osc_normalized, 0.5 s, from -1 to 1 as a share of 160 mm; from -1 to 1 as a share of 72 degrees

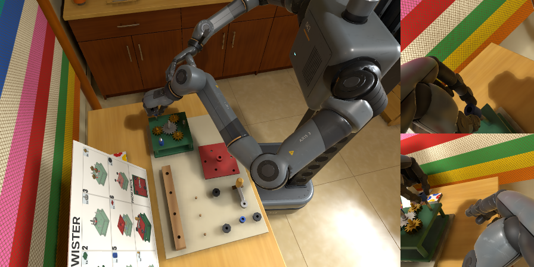R 526 -115 116, -9 80 -60, 100 9 -3, 96, tips 17 -13 122, 29 106 123, 6 107 125, -18 107 121. L 630 60 130, 11 -2 -99, -99 0 -11, 3, tips 17 -33 123, 25 -60 124, 6 -45 64, -14 -43 57. Base. Camera 508 615 827, -4 -55 -84, -100 4 2

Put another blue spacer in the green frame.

[0.000, 0.000, 0.000, 0.000, 0.000, 0.000, -1.00, 0.000, 0.000, 0.000, 0.000, 0.000, 0.000, 0.000, 0.000, 0.000, 0.000, 0.000, 0.000, 0.005, -0.002, -0.019, 0.000, 0.000, 0.000, 0.99, 0.000, 0.000, 0.000, 0.000, 0.000, 0.000, 0.000, 0.000, 0.000, 0.000, 0.000, 0.000, 0.000, 0.000, 0.000]
